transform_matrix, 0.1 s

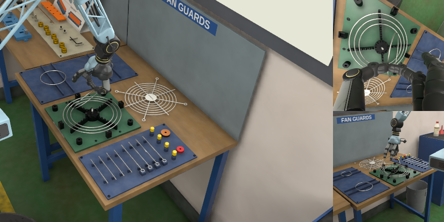R 609 39 158, -6 24 -97, -20 95 25, 0, tips 0 -12 158, 30 95 176, 0 7 160, -30 95 176. Camera -142 -1101 1164, 57 53 -63, 74 -67 11
matrix: -0.978 -0.201 -0.058 0.609 -0.209 0.948 0.241 0.039 0.007 0.248 -0.969 0.158; gripper: 0.000; thumb: 0.000 -0.012 0.158; index: 0.030 0.095 0.176; middle: 0.000 0.007 0.160; ring: -0.030 0.095 0.176

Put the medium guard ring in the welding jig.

matrix: -0.996 -0.083 -0.028 0.603 -0.088 0.965 0.246 -0.010 0.007 0.248 -0.969 0.112; thumb: 0.000 -0.002 0.152; middle: 0.000 -0.011 0.147; ring: -0.030 0.096 0.176
